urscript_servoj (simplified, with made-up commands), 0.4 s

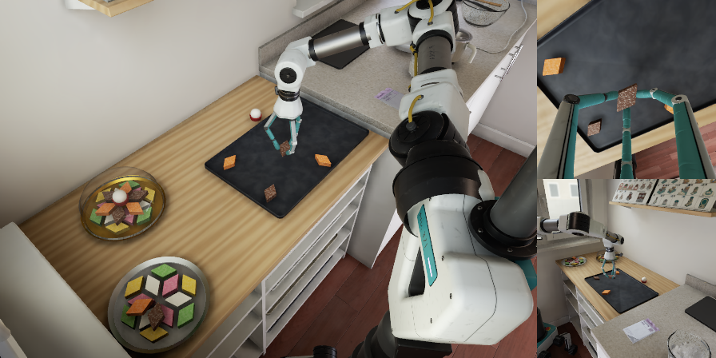R joints 48 106 -74 99 -83 63 -4, 297 -591 77, 1 0 -100, -100 4 -1, 33, tips 0 -23 199, 22 13 199, -17 10 199. Torso joints 436. Base. Camera 243 302 915, 8 -66 -74, -99 -12 0
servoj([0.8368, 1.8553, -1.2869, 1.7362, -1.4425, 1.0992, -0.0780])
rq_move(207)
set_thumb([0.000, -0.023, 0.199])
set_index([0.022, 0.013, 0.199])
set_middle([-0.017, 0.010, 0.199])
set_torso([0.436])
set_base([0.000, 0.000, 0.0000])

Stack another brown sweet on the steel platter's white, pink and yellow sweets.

servoj([0.8517, 1.7102, -1.1493, 1.8524, -1.5397, 1.2035, -0.0798])
rq_move(230)
set_thumb([0.000, -0.015, 0.197])
set_index([0.016, 0.005, 0.197])
set_middle([-0.015, 0.008, 0.197])
set_base([0.000, 0.000, -0.0003])
